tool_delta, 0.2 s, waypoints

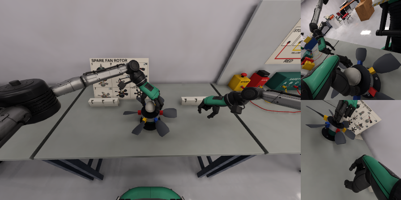R 299 435 350, 0 100 -1, -71 1 70, 20, tips 15 23 124, 16 71 126, 6 44 74, -10 40 66, -21 39 60. L 2 398 368, 0 100 1, -89 0 45, 70, tips 15 -4 124, 24 -89 125, 6 -89 126, -10 -41 66, -21 -39 59. Base. Head 0 39. Camera 536, 0 69 73, 100 0 0

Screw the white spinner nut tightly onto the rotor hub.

R500500500t500500499i500500499m500500500r500500500l500500500 L500502501500501481499t500500500i500500500m500500500r500500500l501500499 B500500500
